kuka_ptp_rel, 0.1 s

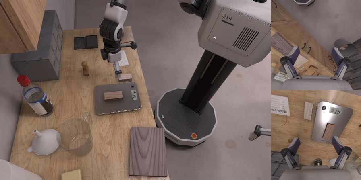R joints 142 22 103 -28 -40 39, 532 -378 144, -1 -1 -100, 51 86 -1, 96. L joints 149 0 96 0 -53 0, 564 247 255, 0 0 -100, 0 100 0, 96. Torso joints 730. Camera 940 -9 764, -49 -29 -82, -58 82 5

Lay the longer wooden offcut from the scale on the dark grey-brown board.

R: PTP_REL {A1 -2.58, A2 -2.04, A3 -1.65, A4 2.63, A5 1.48, A6 2.79}
